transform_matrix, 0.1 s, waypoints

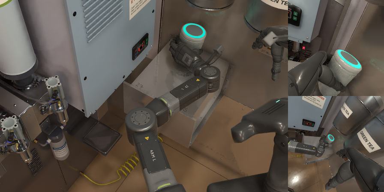R 429 -89 1134, 0 0 -100, 100 0 0, 96, tips 15 -12 123, 21 106 124, 4 106 125, -13 107 122, -28 104 102. L 784 -13 866, 82 -38 -42, -51 -83 -24, 88, tips 13 8 124, 21 -98 126, 3 -91 125, -13 -93 121, -28 -94 107. Camera -128 379 1804, 59 -15 -79, -20 -98 3
right matrix: -0.002 1.000 0.000 0.429 1.000 0.002 0.003 -0.089 0.003 0.000 -1.000 1.134; gripper: 0.096; thumb: 0.015 -0.012 0.123; index: 0.021 0.106 0.124; middle: 0.004 0.106 0.125; ring: -0.013 0.107 0.122; little: -0.028 0.104 0.102
left matrix: 0.259 -0.506 0.823 0.784 -0.410 -0.829 -0.381 -0.013 0.875 -0.239 -0.422 0.866; gripper: 0.088; thumb: 0.013 0.008 0.124; index: 0.021 -0.098 0.126; middle: 0.003 -0.091 0.125; ring: -0.013 -0.093 0.121; little: -0.028 -0.094 0.107

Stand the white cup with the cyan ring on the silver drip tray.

right matrix: -0.002 1.000 -0.001 0.429 1.000 0.002 -0.001 -0.088 -0.001 -0.001 -1.000 1.135
left matrix: 0.262 -0.507 0.821 0.774 -0.405 -0.830 -0.384 -0.007 0.876 -0.231 -0.423 0.876; gripper: 0.073; thumb: 0.016 -0.025 0.127; index: 0.021 -0.087 0.128; middle: 0.004 -0.077 0.123; ring: -0.012 -0.090 0.121; little: -0.027 -0.092 0.109
